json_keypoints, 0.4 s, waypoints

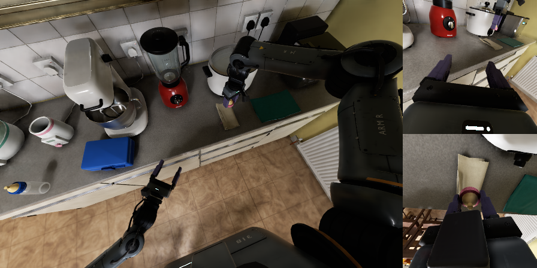R 567 -303 112, -1 0 -100, 27 -96 0, 46. L 352 81 83, 75 -64 -14, -65 -76 0, 80. Base. Camera 214 -19 704, 36 -13 -92, -33 -94 0
{"right": {"points": [567.6, -302.6, 232.5, 557.7, -270.8, 112.6, 575.4, -334.4, 112.4]}, "left": {"points": [261.7, 157.6, 99.7, 320.0, 42.5, 83.5, 384.7, 118.7, 83.2]}, "base": [0.0, 0.0, 0.000]}

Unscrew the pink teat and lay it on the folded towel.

{"right": {"points": [594.4, -301.3, 173.0, 597.4, -273.7, 52.9, 591.8, -329.7, 53.0]}, "left": {"points": [261.7, 157.7, 99.4, 319.9, 42.5, 83.2, 384.7, 118.7, 82.9]}}
